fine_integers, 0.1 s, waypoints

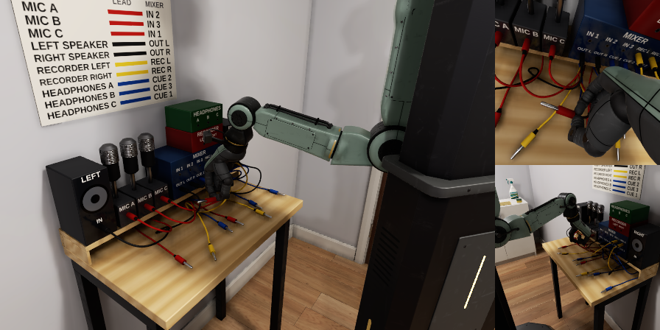R 298 332 100, -35 5 -94, 91 27 -32, 0, tips 22 45 129, 25 65 131, 8 53 82, -13 49 73. Base. Camera -464 469 539, 88 -25 -39, -27 -96 2
29808,33158,10008,-17055,-22371,2457,0,2196,4480,12853,2517,6458,13117,828,5286,8198,-1346,4926,7305,0,0,0

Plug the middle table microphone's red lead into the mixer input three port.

30813,32277,10653,-19595,-18897,1947,0,2314,4915,12636,2591,6027,12864,828,5288,8212,-1348,4924,7314,-11,0,4
